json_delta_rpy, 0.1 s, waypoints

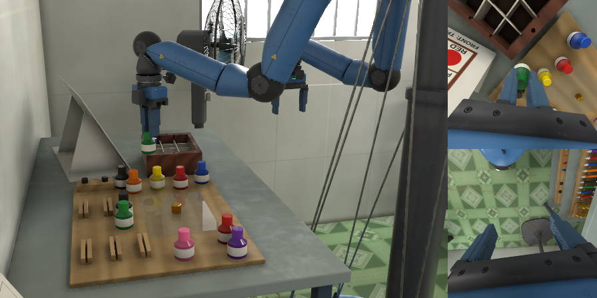R 390 -216 120, 0 0 -100, 54 84 0, 94. L 516 336 142, -1 0 -100, -99 17 1, 20. Base. Camera -396 1317 496, 54 -79 -29, -82 -57 1

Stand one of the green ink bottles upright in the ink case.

{"right": {"position": {"x": 0.0, "y": 0.0, "z": 0.1}}, "left": {"position": {"x": 30.6, "y": -69.1, "z": -6.8}, "rotation": {"roll": 0.1, "pitch": -0.3, "yaw": 12.2}, "grip": 0.00}, "base": {"forward": 0.0, "left": 0.1, "turn_left": 0.0}}
